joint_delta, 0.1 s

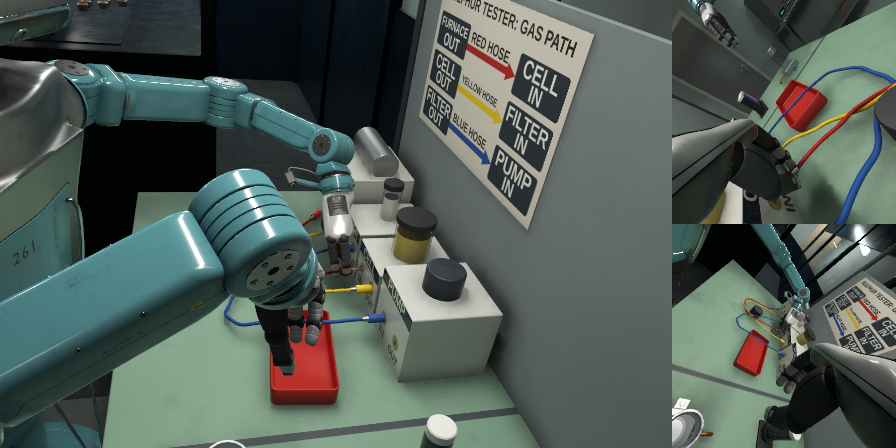R joints 111 51 -74 84 114 -80 -48, 567 -236 252, 15 -2 -99, 16 99 0, 30, tips 15 24 124, 21 69 125, 4 69 125. L joints 88 48 -79 85 105 -53 -54, 602 191 58, 20 -4 -98, -20 98 -8, 8, tips 16 -33 125, 21 -55 126, 5 -56 126. Torso joints 206. Base. Camera 600 -660 656, -1 86 -51, 99 8 11

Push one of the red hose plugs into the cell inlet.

R500498500498500500499501t500500500i500501500m500501500 L500491504479504495487492t500487496i499507497m500506497 B500500500
